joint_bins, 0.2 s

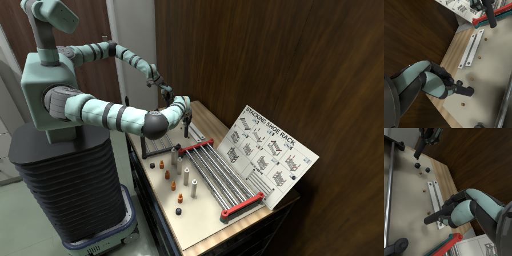R joints 74 61 -78 96 86 -46 30, 561 -169 141, 2 0 -100, 78 62 2, 14, tips 13 25 104, 21 52 105, 4 51 105. L joints 82 53 -84 95 75 -50 57, 567 106 146, 2 -1 -100, -86 50 -2, 9, tips 14 -29 103, 19 -47 103, 5 -55 105. Torso joints 279. Base. Camera 120 -947 783, 42 68 -60, 88 -48 7

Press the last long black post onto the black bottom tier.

122 148 128 158 104 126 165 0 128 128 128 128 128 128 128 128 128 123 152 126 149 124 135 125 0 127 128 128 129 128 129 128 129 128 129 128 128 128
